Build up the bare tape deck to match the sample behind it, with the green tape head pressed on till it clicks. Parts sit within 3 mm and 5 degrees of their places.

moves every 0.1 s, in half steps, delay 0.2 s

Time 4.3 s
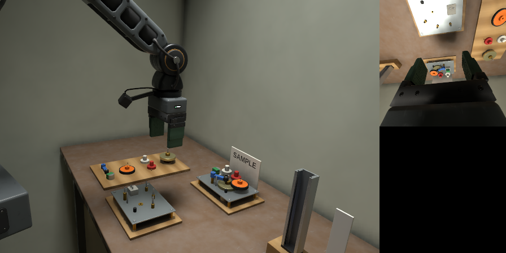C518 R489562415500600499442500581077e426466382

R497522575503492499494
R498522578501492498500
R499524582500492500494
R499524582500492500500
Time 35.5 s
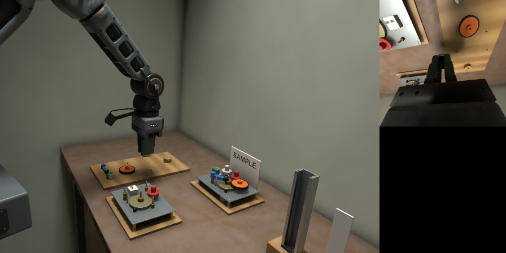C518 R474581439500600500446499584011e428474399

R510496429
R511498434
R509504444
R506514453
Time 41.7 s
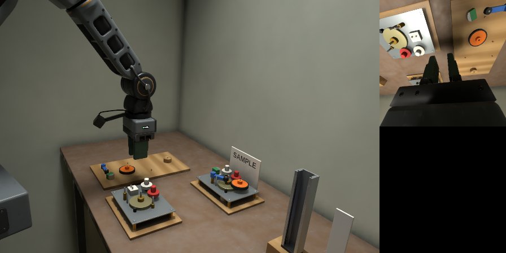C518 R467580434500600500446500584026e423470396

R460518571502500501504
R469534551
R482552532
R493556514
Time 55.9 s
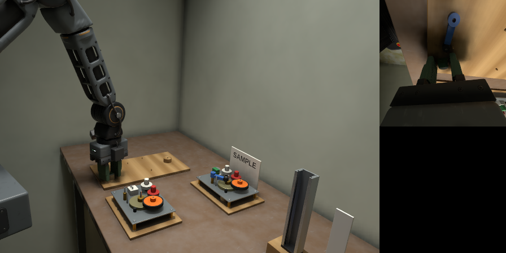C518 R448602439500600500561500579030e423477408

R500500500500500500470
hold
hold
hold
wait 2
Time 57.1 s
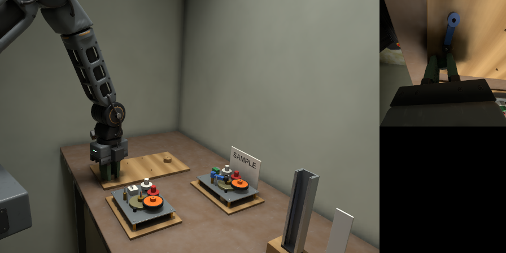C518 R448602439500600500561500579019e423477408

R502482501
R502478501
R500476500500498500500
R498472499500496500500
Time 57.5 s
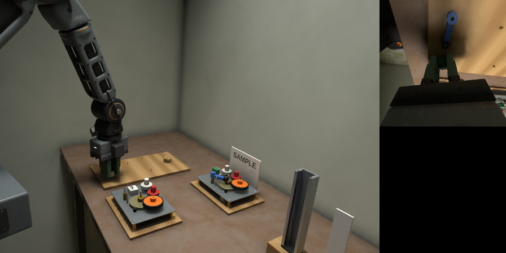C518 R448599439500600500561500579019e422476406

R500470500500486500500
R501468498500478500500
R501466498500472500500
R504462495500468500500
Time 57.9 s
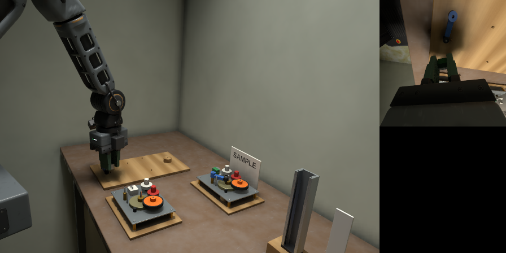C518 R448593439500600500555500583019e420472403

R510464489500466500500
R516470478499466502500
R521478471499464502500
R524486468500464500500
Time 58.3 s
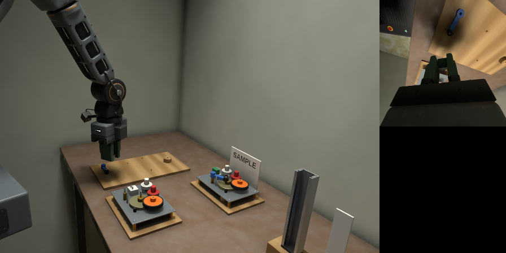C518 R449585437500600500535499594019e417468398

R527492465498464499500
R530496464498462499500
R530496464500462500500
R528496463500464500500
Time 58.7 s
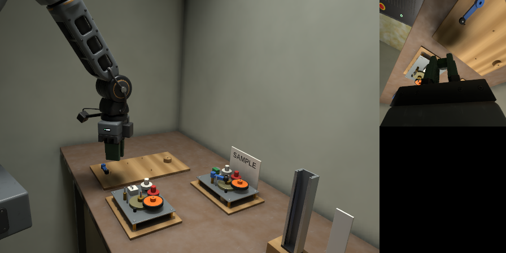C518 R454583430500600500508500600019e418466393

R527496465500464500500
R527498465500462500500
R527498467501464498500
R527498467499466497500
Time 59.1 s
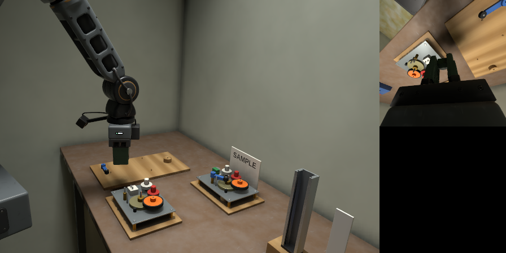C518 R461582422499600500477500597019e421465389

R525498466498466499500
R524500468500468500500
R520506473500474500500
R519514477500480500500
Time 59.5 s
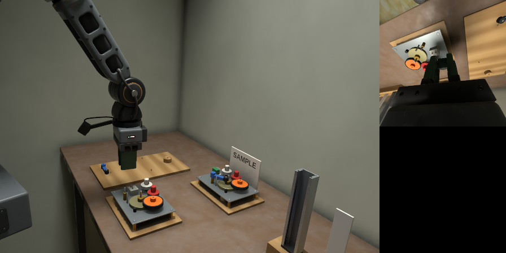C518 R466582416500600500457500590019e422465386

R512520485
R507524492
R501524498
R500524500
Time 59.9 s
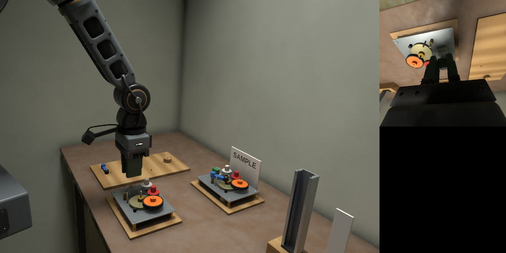C518 R469585411500600500446500584019e426466385

R500520500
R500514500
R502510501
R500506500
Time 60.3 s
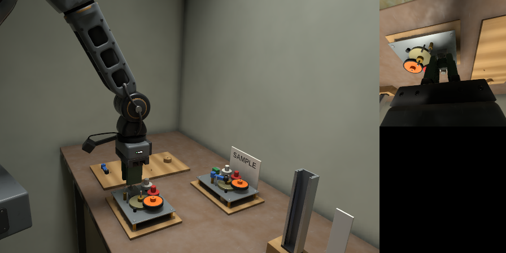C518 R469590411500600500447500585019e429469387

hold
hold
R500500500
hold
hold
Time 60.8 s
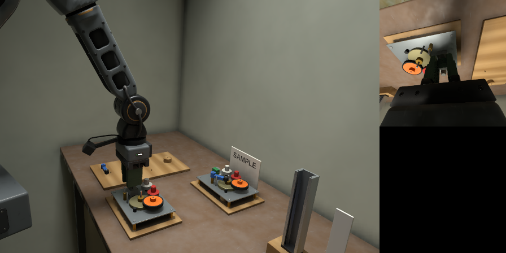C518 R469591411500600500447500585019e430470387

hold
R500500500500498500500
R500502500
R500504500500498500500
R500504500500498500500
R502504501
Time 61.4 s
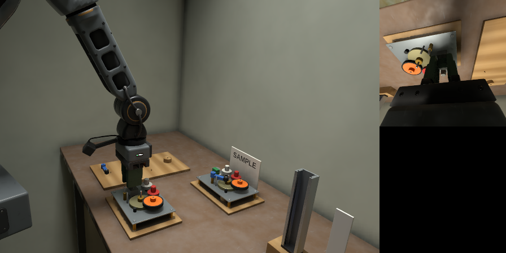C518 R469591411500600500446500584019e430470388

R503504499
R501506498
hold
R500506500
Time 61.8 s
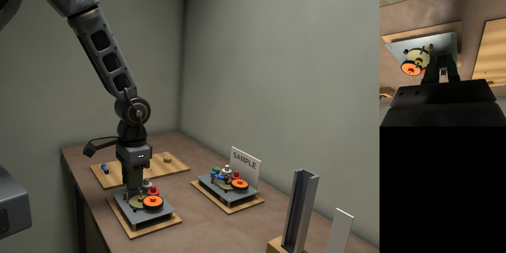C518 R470592411500600500445500584019e430470388

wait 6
R500500500
hold
R500502500
R498504499
R500506500
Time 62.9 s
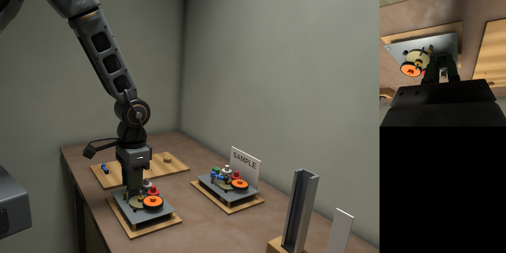C518 R469593411500600500445500584019e431471388

R500506500
R500506500
R500508500
R500510500
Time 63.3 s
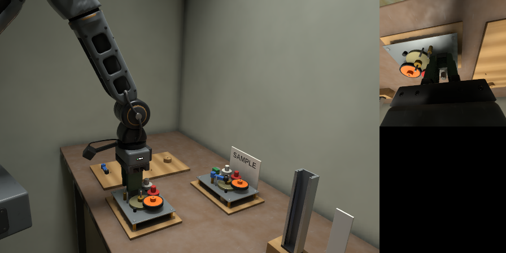C518 R469593411500600500445500584019e431471388

hold
hold
R500512500
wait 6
R500514500
hold
R500516500
R500518500
R500520500
R500522500
hold
hold
hold
hold
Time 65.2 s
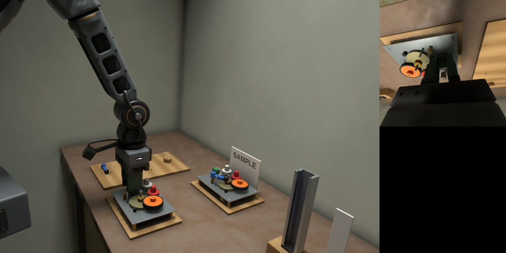C518 R469593411500600500445500584019e431471389

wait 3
R500520500
R500516500
R500512500
R500508500
R500506500
R500502500
R500498500
R500496500
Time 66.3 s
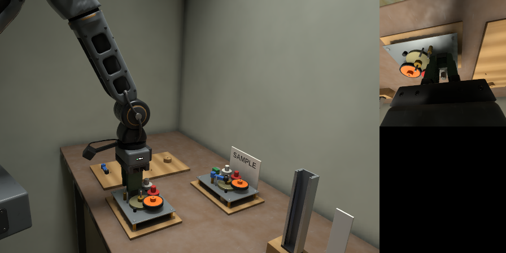C518 R469593411500600500445500584019e431471388

hold
hold
hold
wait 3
R500498500
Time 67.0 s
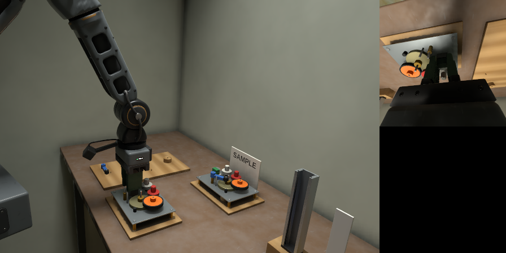C518 R469593411500600500445500584019e431471388

R500498500
hold
hold
R500500500
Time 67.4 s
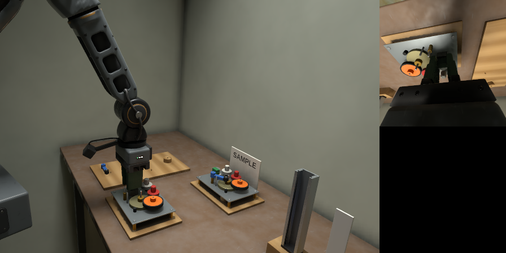C518 R469592411500600500445500584019e431471388

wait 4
R500498500
R500496500
R500494500
hold
R500498500
hold
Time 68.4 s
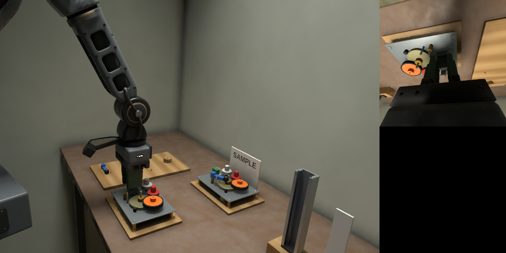C518 R469591411500600500445500584019e430470388

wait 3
R500502500
R500504500
R500506500
R500506500
R500506500
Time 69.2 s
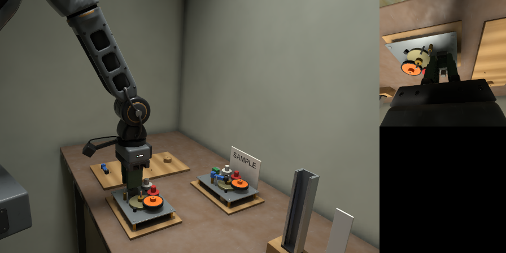C518 R469592411500600500445500584019e430470388

R500506500
R500508500
R498508499
R500508500
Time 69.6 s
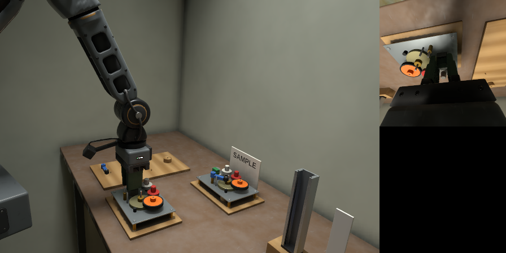C518 R469593411500600500445500584019e431471388

R500512500
R500514500
R500516500
R500518500
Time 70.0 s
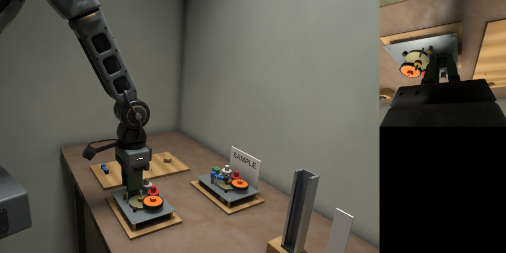C518 R469593411500600500445500584019e431471389

R500520500
hold
R500522500
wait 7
R500520500
R500518500
R500516500
R499512502
R500508500
R500506500
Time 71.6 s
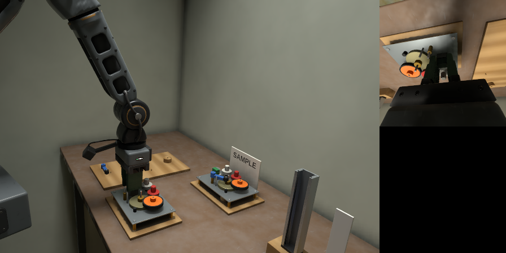C518 R469593411500600500445500584019e431471388

R500502500
R500498500
R500496500
hold
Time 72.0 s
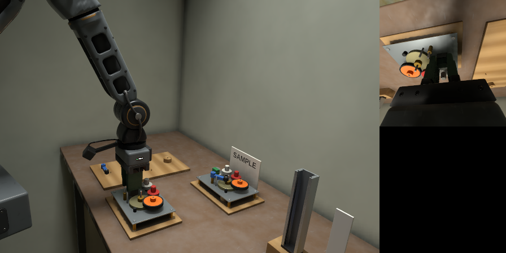C518 R469593411500600500445500584019e431471388

hold
hold
hold
hold
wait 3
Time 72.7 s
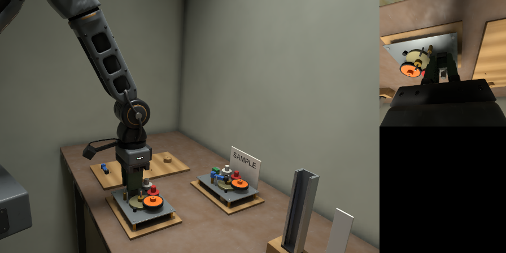C518 R469593411500600500445500584019e431471388

R500498500
R500496500
R500492500
R500492500
R500492500
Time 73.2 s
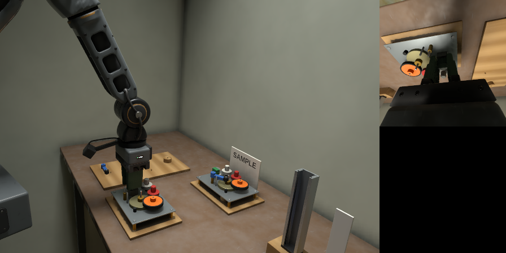C518 R469592411500600500445500584019e431470388

R498494499
hold
hold
hold
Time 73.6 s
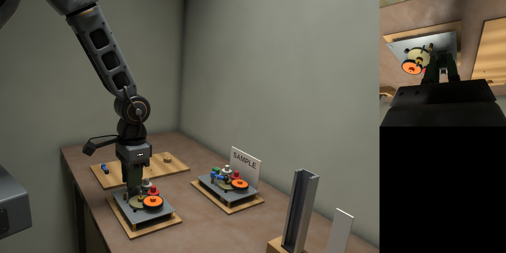C518 R469591411500600500445500584019e430470387

hold
R500504500
R500506500
R502508501
R502508501
R500508500
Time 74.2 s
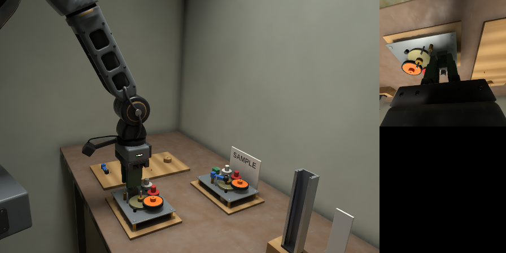C518 R469591411500600500445500584019e430470388

R500506500
R500504500
R500502500
hold
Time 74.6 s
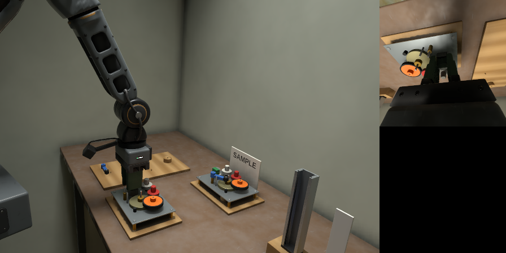C518 R469593411500600500445500584019e431471388

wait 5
R500502500
hold
R500502500
hold
hold
hold
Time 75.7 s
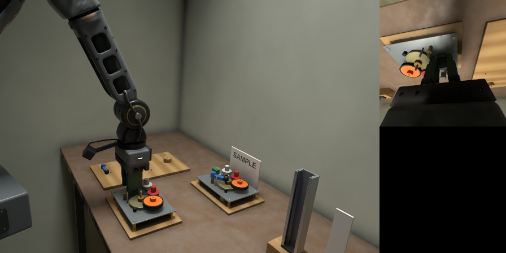C518 R469593411500600500445500584019e431471388

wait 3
R500502500
hold
R500506500
R500508500
R500512500
R500514500
R500518500
R500522500
R500524500
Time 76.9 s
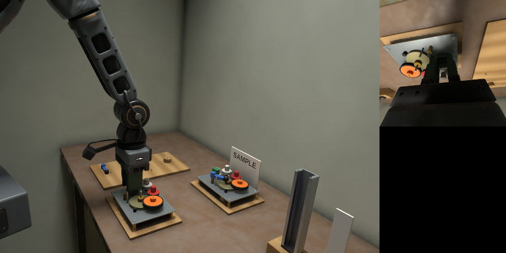C518 R469593411500600500445500584019e431471389

R500526500
R500528500
hold
hold
hold
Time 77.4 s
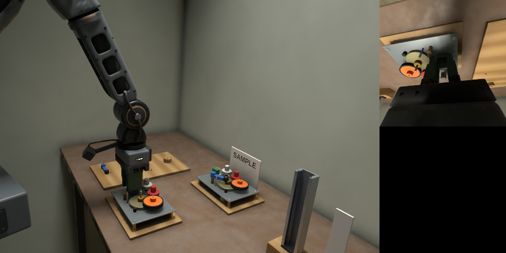C518 R469594411501600501445500584019e432471389

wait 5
R498524499
R498522499
R500518500
R500514500
R500512500
R498508499
R498506499
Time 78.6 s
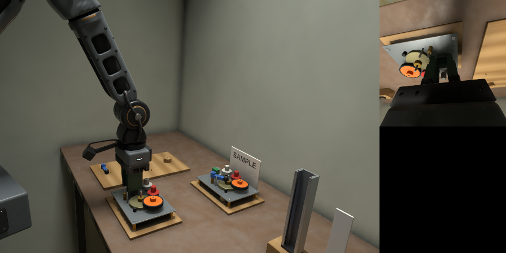C518 R469594411500600500445500584019e431471389

R498502499
R498500499
R498498499
hold
R500496500
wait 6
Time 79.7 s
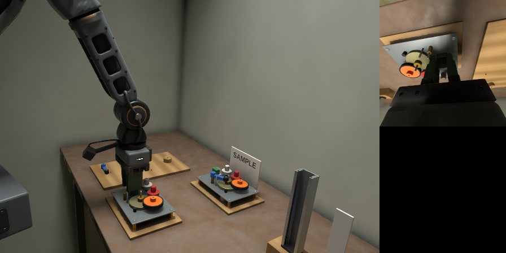C518 R469594411500600500445500584019e431471388

hold
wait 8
R500498500
R500494500
R498492499
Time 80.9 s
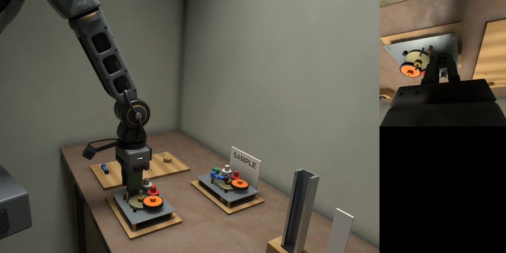C518 R469593411500600500445500584019e431471388

R500492500
R500492500
R502492501
R500496500
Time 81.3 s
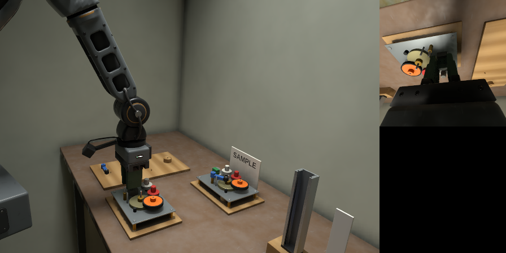C518 R469592411500600500445500584019e430470388

hold
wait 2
R500502500
R500504500
R500506500
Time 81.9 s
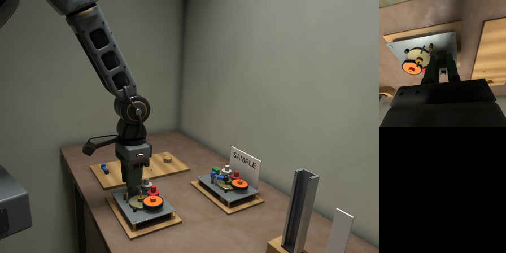C518 R469591411500600500445500584019e430470387

R500508500
R500508500
R500508500
R500508500
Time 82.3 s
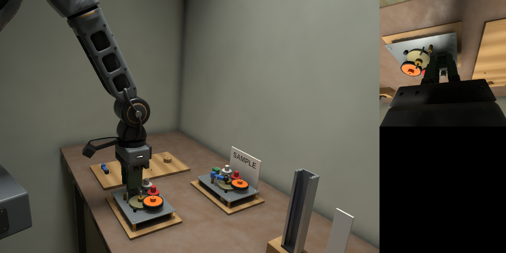C518 R469592411500600500445500584019e431471388

R500506500
R500506500
hold
R500506500
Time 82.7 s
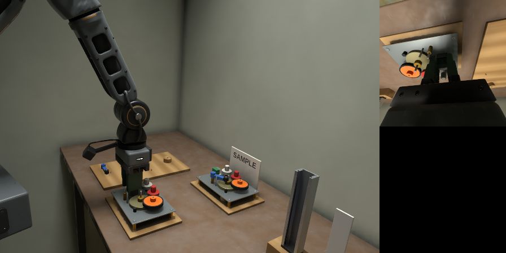C518 R469594411500600500445500584019e431471388

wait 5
R500504500
R500502500500500500515
R500502500500500500507
hold
hold
hold
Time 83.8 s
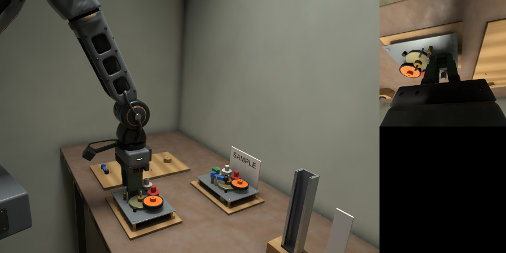C518 R469594411500600500445500584019e431471388

hold
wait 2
R500496500
R500494500
R498490499
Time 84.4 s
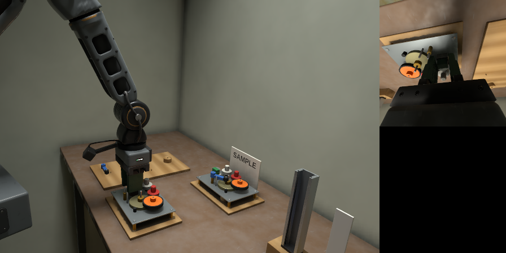C518 R469594411500600500445500584026e432471389

R498488499
R500488500
R502488501
R502490501
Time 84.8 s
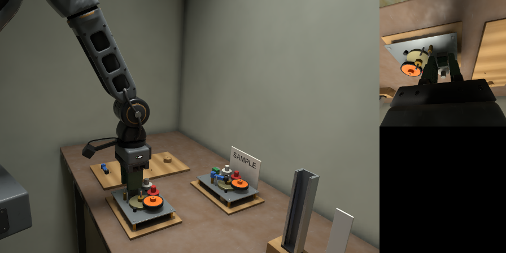C518 R469592411500600500445500584026e430470388

R500492500
R500496500
hold
R500500500500500500474
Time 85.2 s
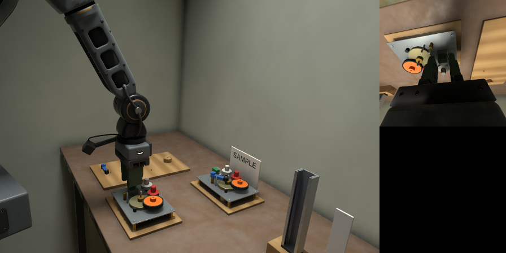C518 R469590411500600500445500584026e429469387

hold
R500500500
hold
hold
hold
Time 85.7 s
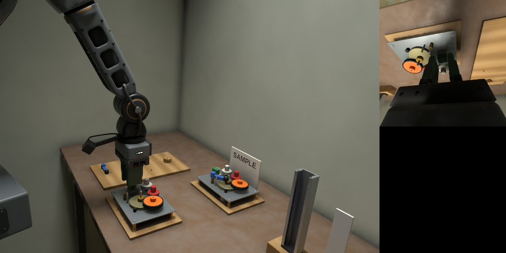C518 R469590411500600500445500584019e429469387

hold
hold
hold
hold
